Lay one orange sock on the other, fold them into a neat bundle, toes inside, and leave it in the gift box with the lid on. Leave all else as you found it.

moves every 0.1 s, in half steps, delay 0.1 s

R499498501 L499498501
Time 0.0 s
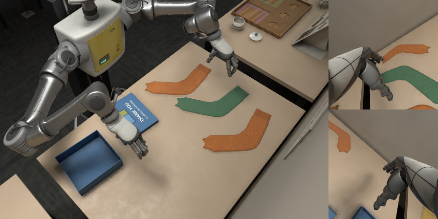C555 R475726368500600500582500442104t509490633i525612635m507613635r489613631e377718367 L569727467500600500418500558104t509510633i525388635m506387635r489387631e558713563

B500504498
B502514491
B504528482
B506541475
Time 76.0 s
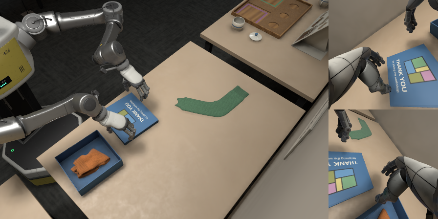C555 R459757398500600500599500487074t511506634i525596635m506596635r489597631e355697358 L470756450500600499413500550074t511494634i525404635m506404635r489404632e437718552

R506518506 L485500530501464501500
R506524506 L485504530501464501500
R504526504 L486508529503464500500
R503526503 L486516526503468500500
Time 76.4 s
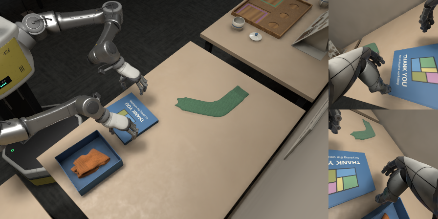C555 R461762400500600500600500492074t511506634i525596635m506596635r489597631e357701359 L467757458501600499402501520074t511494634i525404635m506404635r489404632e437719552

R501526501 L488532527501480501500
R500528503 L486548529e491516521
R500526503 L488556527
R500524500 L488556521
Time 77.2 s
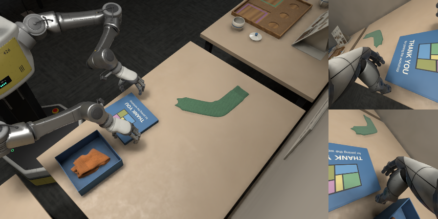C555 R462771400500600500600500492074t511506634i525596635m506596635r489597631e358707360 L464771466500600500400500508074t511494634i525404635m506404635r489404632e434724558

L497498500
R497500500 L497500500
R497512500 L497512500
R496526502 L500526500
R496530502e504518504 L500530500
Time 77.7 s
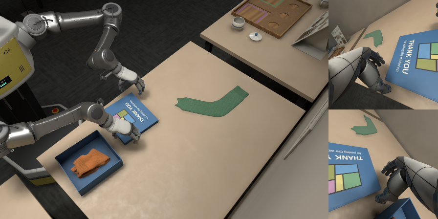C555 R462772400500600500600500492074t511506634i525596635m506596635r489597631e358708360 L464772466500600500400500508074t511494634i525404635m506404635r489404632e434725558

R497528500e504516504 L497528500
R496524499e503514503 L496526499
R496524499e504518504 L496524499
R499512499 L497512500
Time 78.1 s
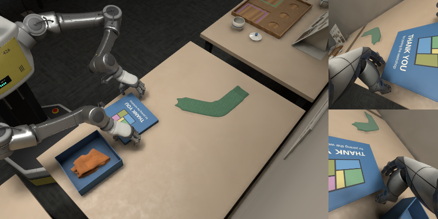C555 R462779401500600500600500492074t511506634i525596635m506596635r489597631e359711360 L464779466500600500400500508074t511494634i525404635m506404635r489404632e434729558

R499504499
hold
hold
L499498499
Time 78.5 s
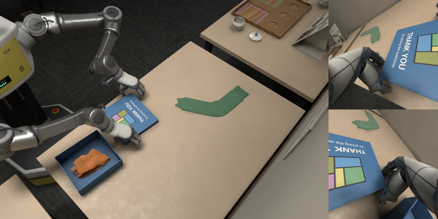C555 R462781400500600500600500492074t511506634i525596635m506596635r489597631e359712360 L464781466500600500400500508074t511494634i525404635m506404635r489404632e433730558

hold
Rt501504500i500496500m500497500r500496500 Lt501497500i500504500m500504500r500503500
Rt501508500i500493500m500493500r500493500 Lt501493500i500507500m500507500r500507500
Rt502510500i500490500m500490500r500491500 Lt502490500i500510500m500510500r500509500
Rt502511500i500490500m500489500r500490500 Lt502490500i500510500m500510500r500510500
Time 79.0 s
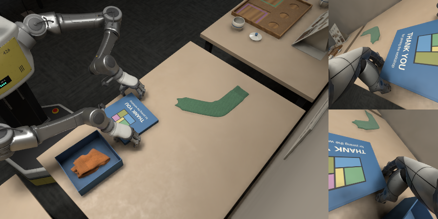C555 R462781400500600500600500492066t512510634i525592635m506593635r489593631e359712360 L464781466500600500400500508067t512491634i525408635m506408635r489407632e433730558

Rt501504500i500495500m500495500r500495500 Lt501492500i500505500m500505500r500505500
Rt500503500i500496500m500495500r500495500 Lt500497500i500501500m500505500r500505500
Rt500501500i500498500m500500499r500494500 Lt500499500i500502500m500499500r500505500
Rt500506500i500496500m500499500r500495500 Lt500495499i500505499m501500500
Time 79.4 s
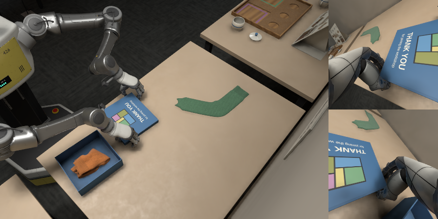C555 R462781400500600500600500492050t513517634i525584635m506583635r489584631e359712360 L464781466500600500400500508050t513483634i525415635m506417635r489416632e433730558

Rt500511499i499494499m500499499 Lt500491499i500507499m500501500
Rt500510499 Lt500491499
Rt500511499i500492499m500496500r500498500 Lt500489499i500508500m500504500r500502500
Rt500509498i500491499r500497500 Lt500489498i500509499r500503500
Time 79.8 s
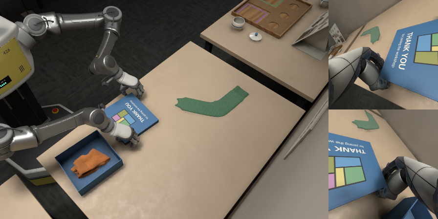C555 R462781400500600500600500491045t514521634i524583635m506581634r489579631e359712360 L464781466500600500400500508047t513481634i525417635m506419635r489420632e433730558

Rt500509498m500497500r500497500 Lt500489499i500510499m500503500r500503500
Rt500508499m500498500r500497500 Lt500490499i500511499r500503500
Rt499506499i500493499m500499500 Lt500491499i500509499
R496482502t499503500i500494500 L496482499t500493499i499508499
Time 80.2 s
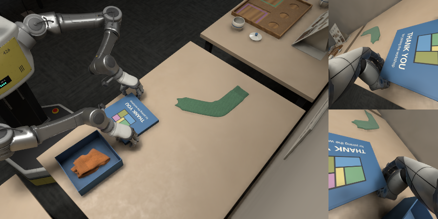C555 R462781400500600500600500491043t514521634i525582635m506577635r489575631e359712360 L464781466500600500400500508045t513480634i525417636m506422635r489425632e433730558

R496454502t499503500i500495500m500501500 L497456500t500495499i499506499m500499500
R497434500t499502500i500496500 L499434499t500496499
R497428500t499503499m500502500 L497428497t500497500i500505500m500498500
R494432497t499502499 L494430494t500497500i501504500e508460491
